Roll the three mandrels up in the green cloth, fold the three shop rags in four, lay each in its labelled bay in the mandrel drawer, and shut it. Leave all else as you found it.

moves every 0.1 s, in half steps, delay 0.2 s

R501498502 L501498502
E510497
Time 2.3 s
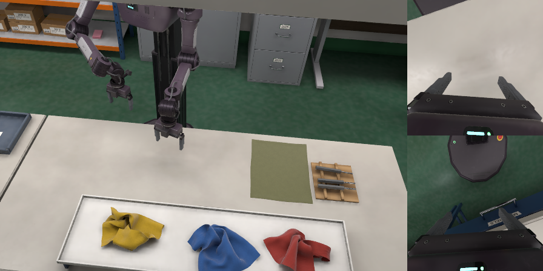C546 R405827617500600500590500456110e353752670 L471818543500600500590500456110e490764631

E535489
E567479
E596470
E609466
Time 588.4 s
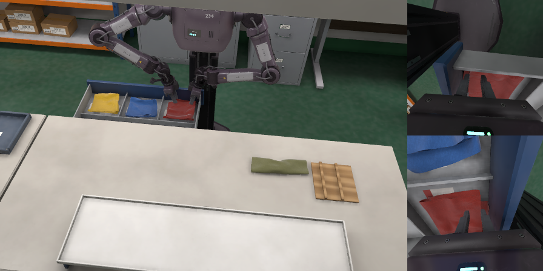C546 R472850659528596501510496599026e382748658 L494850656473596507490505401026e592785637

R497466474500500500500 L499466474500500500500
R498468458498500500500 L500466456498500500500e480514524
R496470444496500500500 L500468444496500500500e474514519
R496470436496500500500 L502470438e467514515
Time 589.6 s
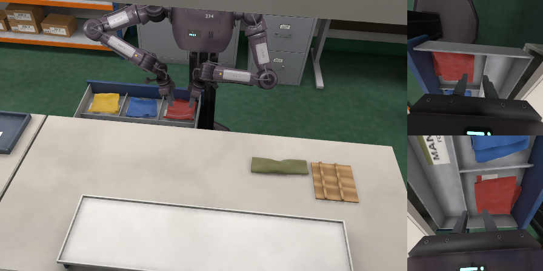C546 R468828625527596490510508599039e380737652 L493828622472596495490492401039e583775610

R489454447484500502500 L507454445486500501500e500438444
R492464459488500503500 L506464459490500501500e500448458
R496478476492500503500 L504478476492500501500e499464474
R501490492496500500504 L503492492496500500504
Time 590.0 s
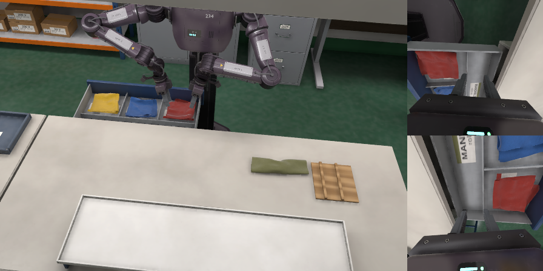C546 R465818612526594478510520597039e379733652 L495817610471594484490480403039e583761597

hold
hold
hold
R502500500500500500497 L500498502500500500497
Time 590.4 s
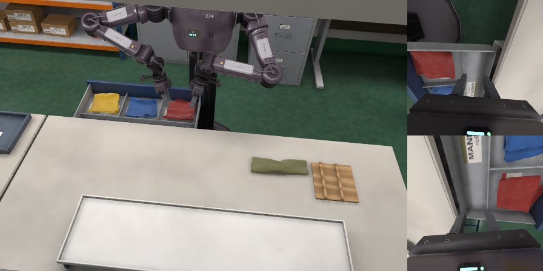C546 R465817612526594477510521597043e379732653 L495817609471594483490479403043e584759596

hold
hold
hold
R500498502 L504498500
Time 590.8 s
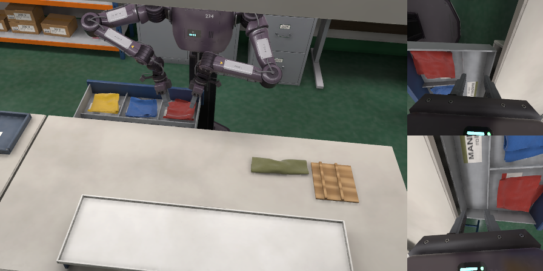C546 R465817611526594477510521597040e379732652 L495817609471594483490479403040e583759596

R492496503498500500500 L517494486502500496500e511478489
R482494502494500501500 L533490471501498492507e520452478
R472494503492500501500 L552484453503498488500e531426471
R468492503490500501503 L561480448505498487500e540414474
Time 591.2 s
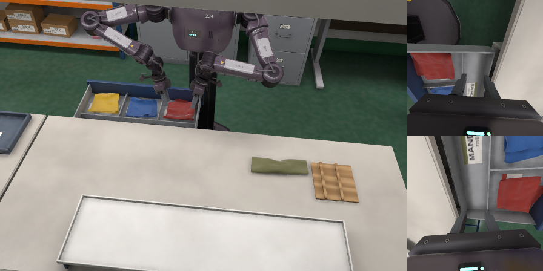C546 R462817611526593475510524597040e378730656 L500816604475595483490480402040e585754594

R478494504 L543484466503498492500e527442485
Le508480495
R502500502498500500496e501508506
Re501514508 L500500500
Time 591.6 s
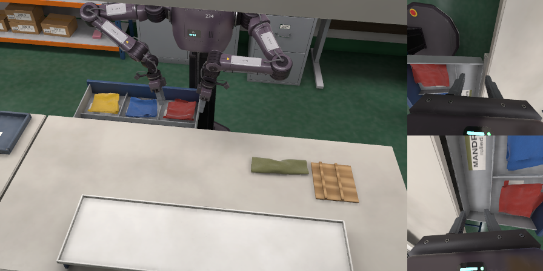C546 R458816612525592471510527596043e376726664 L507813598480597485490483402047e591742590

hold
R500498502500500500506e503510506
Re503512508
hold
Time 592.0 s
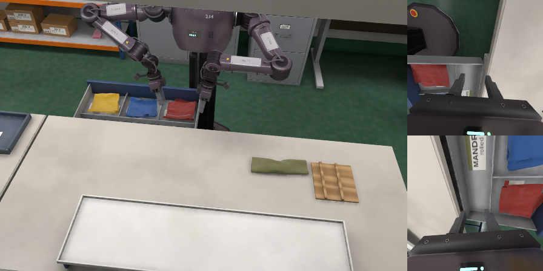C546 R458816612525592471510527596043e376728666 L506813598480597485490483402047e590742590

R502498500e502512504
Re503514506
hold
Re503514506
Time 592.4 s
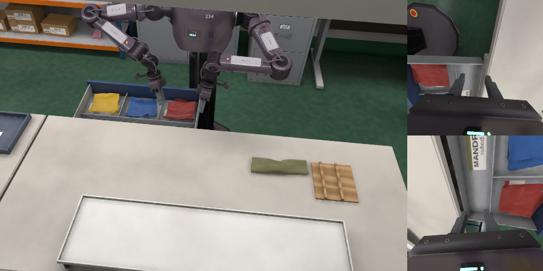C546 R458816612525592471510527596039e377730668 L506813598480597485490483402047e590742590

hold
Re505520512
Re506524516
Re508524515
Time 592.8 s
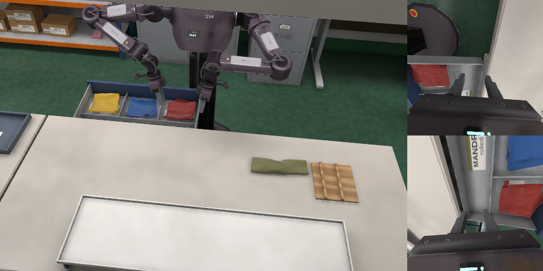C546 R458816611525592471509528596039e377733669 L506813598480597485490483402047e590742590

Re508526515
Re510530517
Re512536521
Re517542524
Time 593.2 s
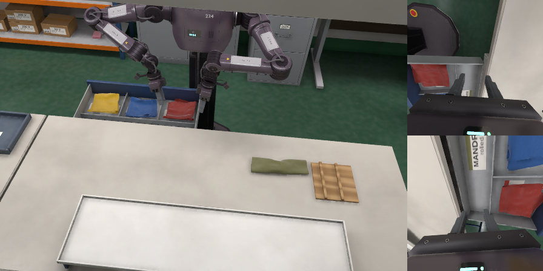C546 R458816612526592471510527596039e378737673 L506813598480597485490483402047e590742590

Re521550530
Re527556533
Re533560533
Re539562532
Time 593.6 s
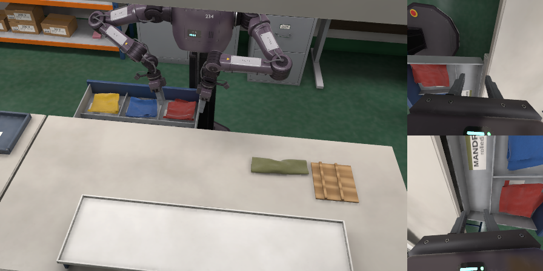C546 R458816612526592471510527596039e383747680 L506813598480597485490483402047e591742590

Re547566531
R498498502e545554532 L510496495500500498504
R484496502494500501500e526516542 L535488470501498492500e519452494
R468492501490498501503e510480555 L561480446503496488509e531414491
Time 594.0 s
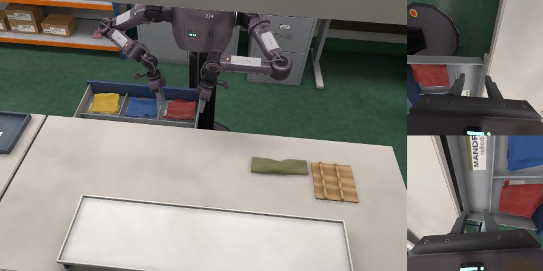C546 R458816612526592471510527596039e392760688 L507813597481597485490483402047e591742590

R460490502488498501500 L570476439504496483500e532404495
R458490498488500503500 L570476439504498483513e524406500
R458490500488500503496 L570478437504496483500e519412504
R462488500488500501494e544500562 L572478436505496485503e517426510
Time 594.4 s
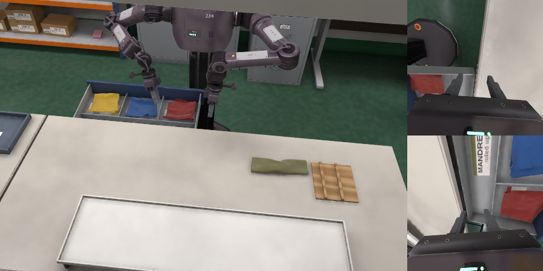C546 R449814611525590464509535593042e395755702 L521809584492599487490486401060e597722589

R460488500488500501500e558516556 L572486436505498491500e528454519
R460488502488500501493e559524548 L570496439506500495503
R460488502488500501500e560522540 L570500439
R460488502488500503500e555520529 L570502437502500500503
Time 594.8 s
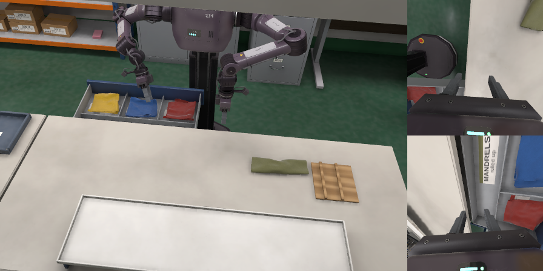C546 R440812611525586456508544590035e407757714 L536806570500600491491491401066e603711593

R468490503490500503500e536510518 L570502437504500500500
R478494502494500501500e517502510 L570500437504500500503
R488496501 L568500437502498500500
L568500439502498500503
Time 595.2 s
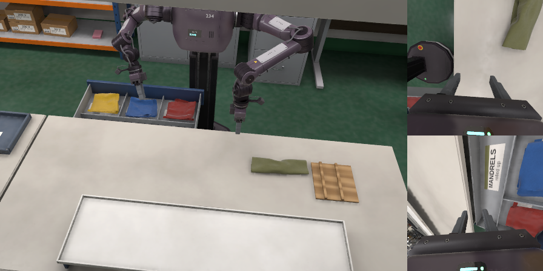C546 R433810611524583450507550586035e416759720 L552806556500600494491494401072e609711597

L570500441504500500500
L570498441504500498503
L570498439504500498500
L568500437
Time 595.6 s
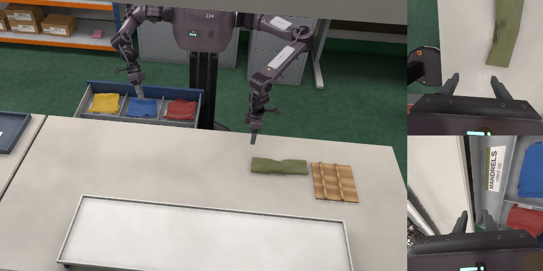C546 R432810611524583450507550586035e416759720 L567806542500600497492497400078e610712598

L562504441502500500500e472500479
L555510450502500500500
L540516462
L529522473500500500505
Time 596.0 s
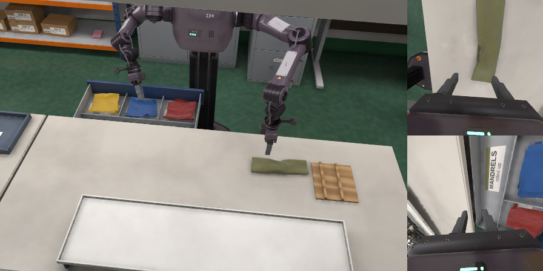C546 R432810611524583450507550586035e416758720 L581808528500600500492500400078e605712594

L522524480
L520526482
L515522486
L511516491498500498497
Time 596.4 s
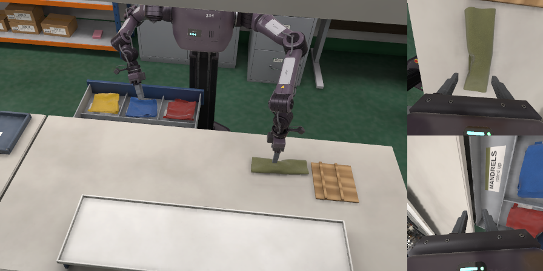C546 R432810611524583450507550586035e416758720 L587814522500600501491501400083e600716590

hold
hold
hold
hold
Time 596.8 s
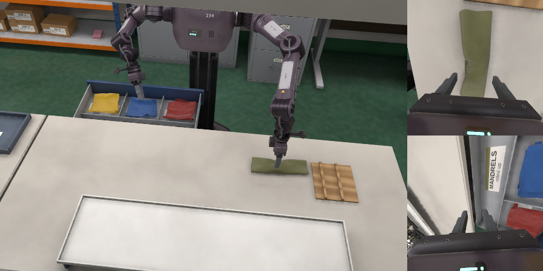C546 R432810611524583450507550586035e416758720 L588816521501600500491500400080e599718590

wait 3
L498498502
R498500502
L498498504
hold
hold
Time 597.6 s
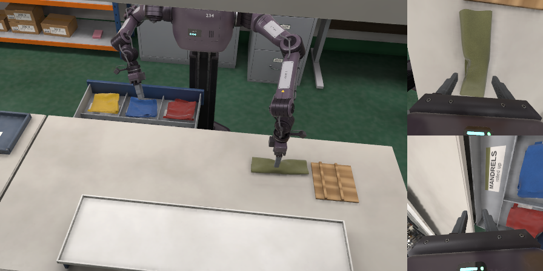C546 R432810611524583450507550586035e416758720 L588816521501600500491500400080e599717590

L500500502
L500506500
L502512500
L506522497
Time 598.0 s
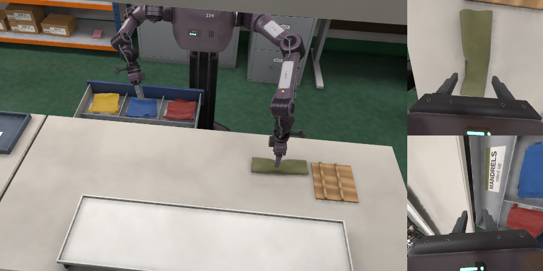C546 R432810611524583450507550586035e416758720 L588817521501600500491500400080e598718590

L508528495
L504528498
L502526502
R500498502 L500522504
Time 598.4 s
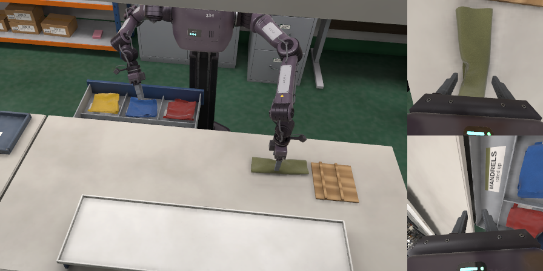C546 R432810611524583450507550586035e416758720 L589823520501600500491500400080e596722588

L500520502
L500520502
L500522504
L500516502
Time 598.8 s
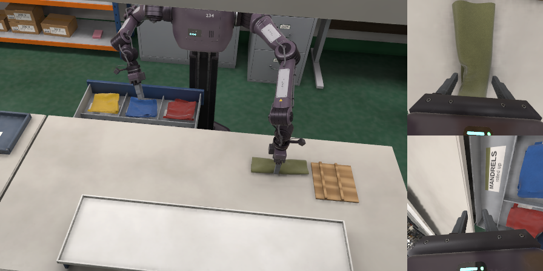C546 R432810611524583450507550586035e416758720 L589827520501600500491500400080e594725588

L500512502
hold
hold
hold
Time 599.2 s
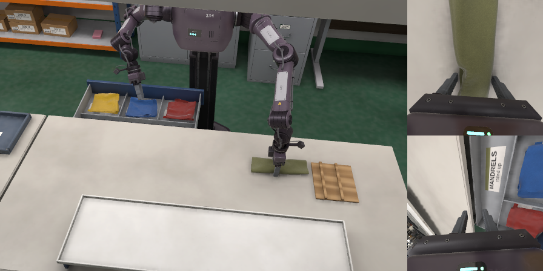C546 R432810611524583450507550586035e416758720 L589831520501600500491500400080e593727588

hold
L500498502500500500495
hold
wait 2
L500498504500500500494
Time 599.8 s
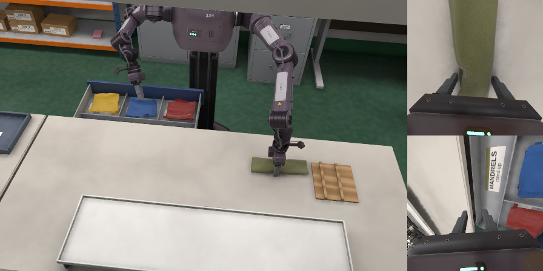C546 R432810611524583450507550586035e416758720 L589830520501600500491500400075e593727588

hold
hold
L498498502500500500494
hold
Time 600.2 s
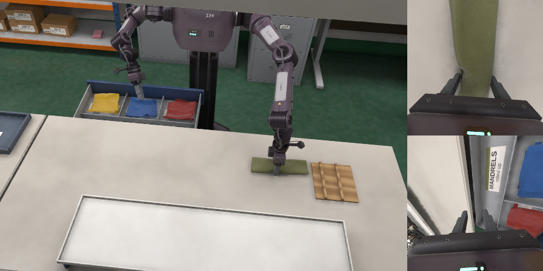C546 R432810611524583450507550586035e416758720 L589831520501600500491500400069e593727588

hold
hold
L500498502500500500495
hold
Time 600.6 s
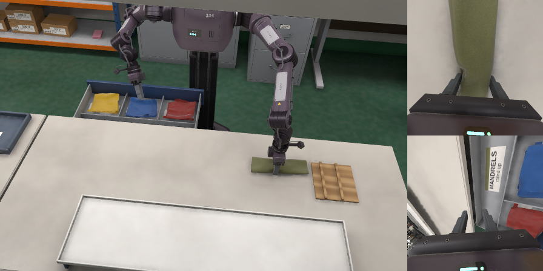C546 R432810611524583450507550586035e416758720 L589830520501600500491500400063e592727587

hold
hold
L500498504498500500494
hold
hold
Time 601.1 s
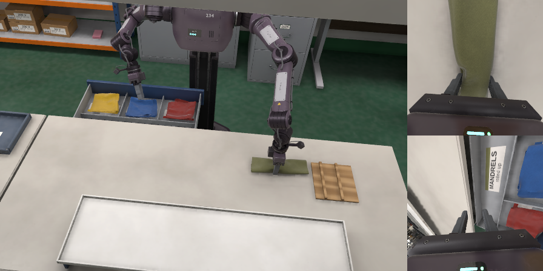C546 R432810611524583450507550586035e416758720 L589830520501600500491500400053e593727588

hold
L500498502500500500493
hold
hold
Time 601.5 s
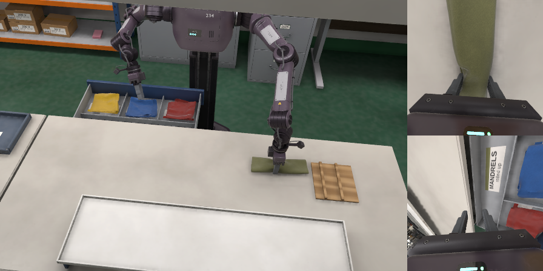C546 R432810611524583450507550586035e416758720 L589830520501600500491500400052e593727588

hold
L500498504500500500490
hold
L500498502500500500490
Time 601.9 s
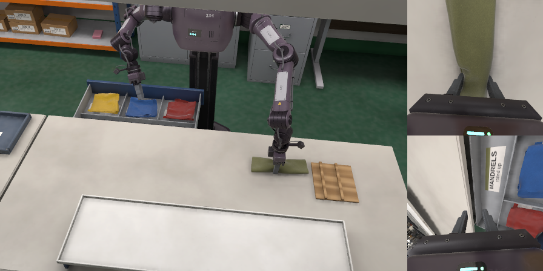C546 R432810611524583450507550586035e416758720 L589830520501600500491500400051e593727588

hold
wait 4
L500496504
L500492504
L499488506
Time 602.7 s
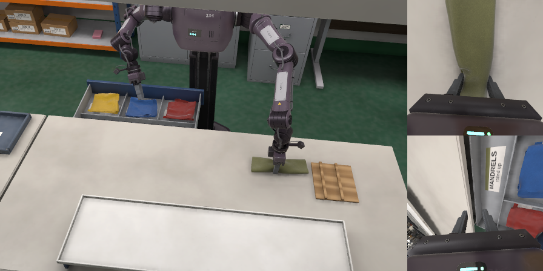C546 R432810611524583450507550586035e416758720 L589830520501600500491500400051e593727588

L499484506
L501482506
L501480506
L499480506
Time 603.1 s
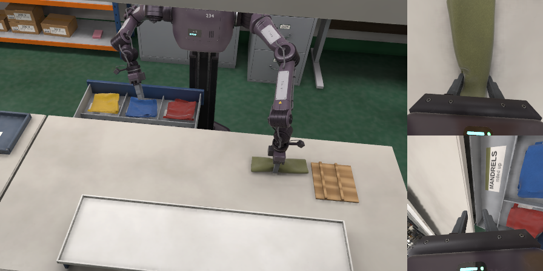C546 R432810611524583450507550586035e416758720 L589829521501600500491500400051e595725588

L496476504
L498476504
L499480506
L499484506
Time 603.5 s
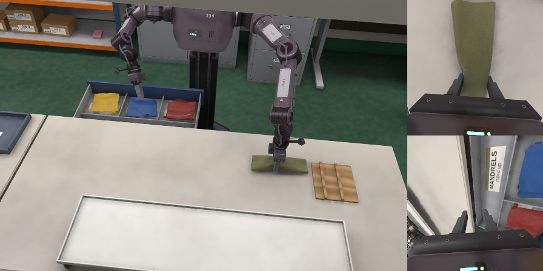C546 R432810611524583450507550586035e416758720 L589825521501600500491500400051e597723589

L498486502
L498490502
hold
hold
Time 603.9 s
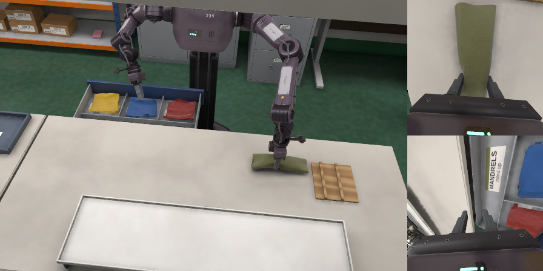C546 R432810611524583450507550586035e416758720 L589823522500600500491500400051e598722589

L496488504
L495480507
L493472509
L491468511
